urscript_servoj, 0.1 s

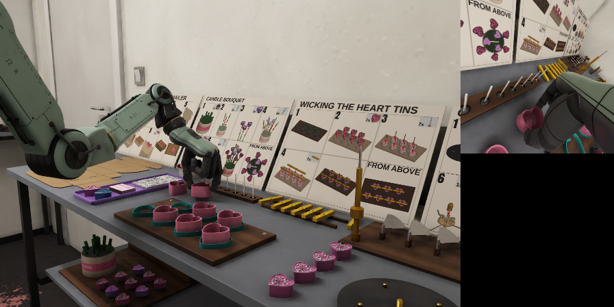R joints -19 25 87 -38 -104 72, 656 77 42, 0 0 -100, 44 -90 0, 29, tips 19 22 149, 19 88 150, 8 52 79, -13 49 70. Torso joints 670. Base. Camera -26 -736 329, 68 71 -19, 72 -70 0
servoj([-0.3401, 0.4321, 1.5178, -0.6619, -1.8087, 1.2508])
rq_move(190)
set_thumb([0.019, 0.022, 0.149])
set_index([0.019, 0.088, 0.150])
set_middle([0.008, 0.052, 0.079])
set_ring([-0.013, 0.049, 0.070])
set_torso([0.670])
set_base([0.000, 0.000, 0.0000])

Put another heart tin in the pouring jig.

servoj([-0.3409, 0.4407, 1.5708, -0.6722, -1.8587, 1.2121])
rq_move(223)
set_thumb([0.020, 0.032, 0.147])
set_index([0.021, 0.078, 0.149])
set_middle([0.008, 0.053, 0.077])
set_ring([-0.013, 0.050, 0.068])
